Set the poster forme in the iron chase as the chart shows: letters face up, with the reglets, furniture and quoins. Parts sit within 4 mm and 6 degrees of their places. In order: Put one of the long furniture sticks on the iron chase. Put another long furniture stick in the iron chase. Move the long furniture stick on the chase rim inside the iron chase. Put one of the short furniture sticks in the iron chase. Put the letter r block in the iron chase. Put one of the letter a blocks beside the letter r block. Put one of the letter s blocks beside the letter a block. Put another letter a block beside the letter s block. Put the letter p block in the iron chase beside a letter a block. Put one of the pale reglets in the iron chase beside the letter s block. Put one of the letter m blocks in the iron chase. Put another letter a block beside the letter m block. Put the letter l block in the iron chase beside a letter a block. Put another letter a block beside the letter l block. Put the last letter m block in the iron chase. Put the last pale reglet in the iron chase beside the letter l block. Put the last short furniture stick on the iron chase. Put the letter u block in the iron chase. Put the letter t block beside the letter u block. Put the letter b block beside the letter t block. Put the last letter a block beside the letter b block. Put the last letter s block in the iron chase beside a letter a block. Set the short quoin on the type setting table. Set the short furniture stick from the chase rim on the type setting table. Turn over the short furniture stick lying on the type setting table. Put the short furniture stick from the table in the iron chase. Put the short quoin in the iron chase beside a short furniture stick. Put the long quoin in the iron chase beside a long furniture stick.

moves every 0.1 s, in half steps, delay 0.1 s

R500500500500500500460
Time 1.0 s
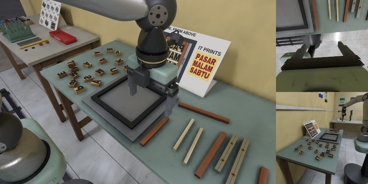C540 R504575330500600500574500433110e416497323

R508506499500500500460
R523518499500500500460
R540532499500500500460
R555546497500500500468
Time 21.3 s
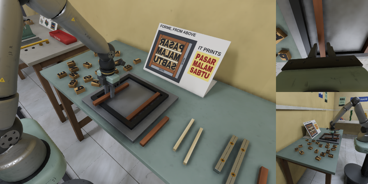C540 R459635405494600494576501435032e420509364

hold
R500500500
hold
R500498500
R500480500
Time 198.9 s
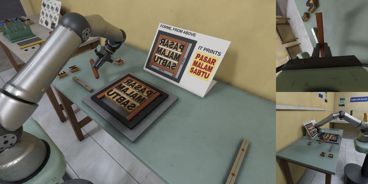C540 R431627456432570479564571530016e444548391

R493548514487508512500
R497526503494504507500
hold
R502500499500500500500
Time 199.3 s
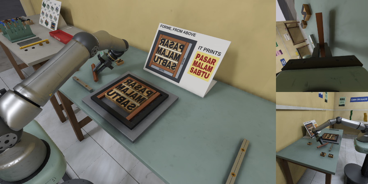C540 R429636461424561476558579519016e446564397

hold
R500502500
R500512500
R500520500
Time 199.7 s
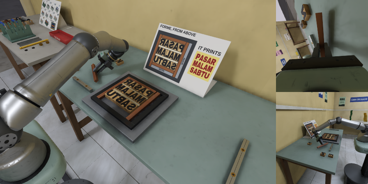C540 R429637461424561476558579519016e446564397

R500516500
R500508500499500498514
R499502498499500498506
R497498499
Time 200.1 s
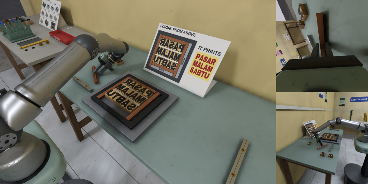C540 R429639461425561476558579519028e446566398

R500500500
hold
R504494500
R510490503
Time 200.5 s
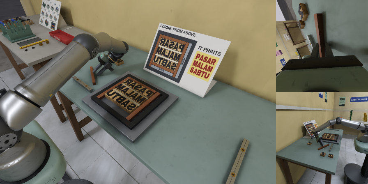C540 R429639461425561476559579518022e446565397

R515486505
R517484504
R510484504
R503482503
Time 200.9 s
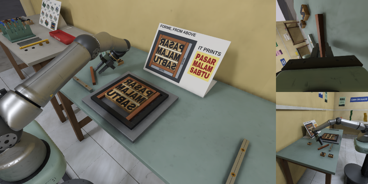C540 R432636462425562476559579519022e446566397

R501486502505500485500
R502490499511500468500
R498490496514500455500
R498494496516500448510
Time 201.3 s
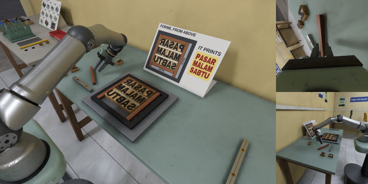C540 R432633462436574480571567522022e444557396

R494498496517500446500
R491502495517500446500
R491504495515500446500
R494502496514500451500
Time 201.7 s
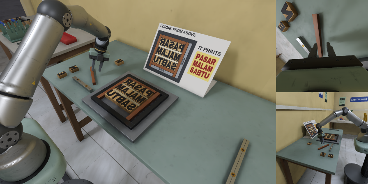C540 R431633461471595491591530529032e430535390

R497504497514500460500
R497504499509500470500
R498502501504500483500
hold
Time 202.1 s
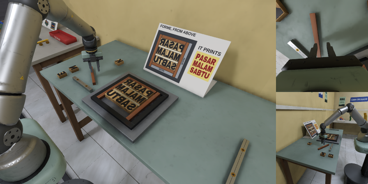C540 R430634460498600500595502530032e416526387

R502500499
hold
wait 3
R500502500
hold
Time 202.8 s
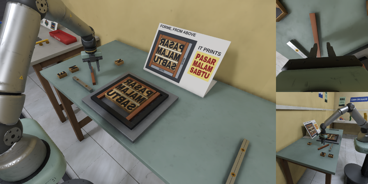C540 R430634460499600500595501530032e415525387

hold
hold
R484502493500500500495
R470504491
R474508494e478496500
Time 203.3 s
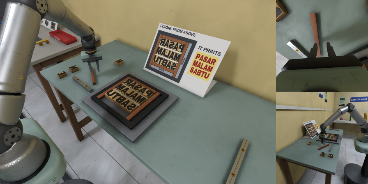C540 R429635460499600500595501530028e414525386

R488514496e484502504
R495516498e496504506
R497516499e500506506
R500516500e502506506
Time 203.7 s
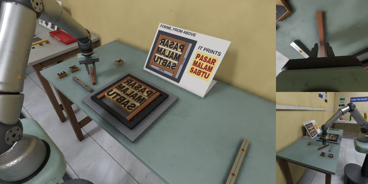C540 R425637458499600500595501530027e411525387

R501514502e502506506
R500508500e502504504
R498504501500500500481
R500502500
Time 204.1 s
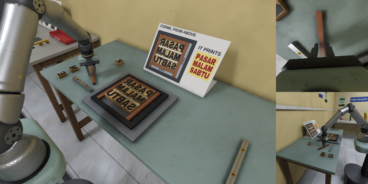C540 R425640459499600500595501530027e411526388

hold
hold
hold
R502498499498500505500
R502496499496500512500
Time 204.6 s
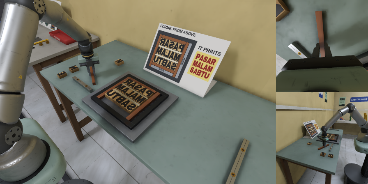C540 R425640459499600500595501530016e411526388

R503496501493500520500
R504496500492500527500
R505496502492500533500
R503496501491500536500
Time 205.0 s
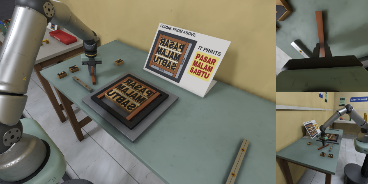C540 R426639459485599495594516530016e419529389

R503498503488500535500
R505498502488500535500
R507500501490500534500
R507502501490502534500
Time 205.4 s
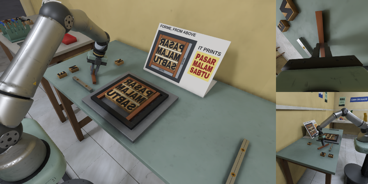C540 R426639459459590487586543527016e431539392

R505502502490500534500
R505504502489500532500
R504504500491500532500
R503504501492500529500
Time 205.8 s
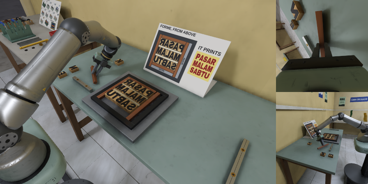C540 R428639459438575480572566523016e441552395

R503504501494500522500
R501506502495500515500
R501504502497500508500
R500502500499500503515
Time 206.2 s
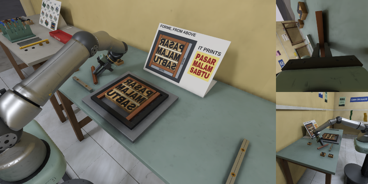C540 R428640460425562476559578519016e446563397

R500502500500502500505
hold
hold
hold
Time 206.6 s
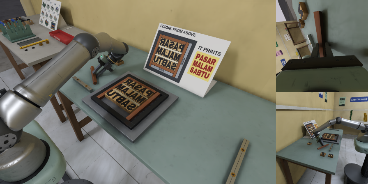C540 R429640460424561476558579518020e446564397

R505502502
R510500504
R518500506
R520500507
